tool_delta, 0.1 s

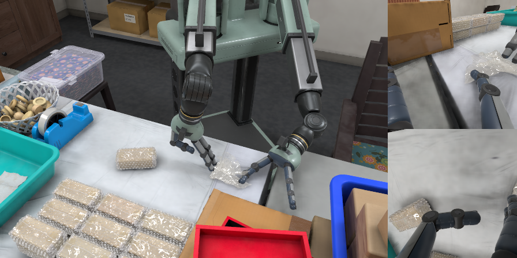R -42 656 659, -20 98 8, 91 22 -36, 54, tips 0 28 106, 12 99 131, -12 100 131. L 168 671 550, -71 33 -62, -62 13 77, 126, tips 0 46 153, 12 -104 128, -12 -103 129. Camera 692, 0 65 76, 100 1 0

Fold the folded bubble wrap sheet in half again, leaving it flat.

R500500486503500500499t500500500i500499500m500499501 L497500501501499501499t500500500i500500501m500498498
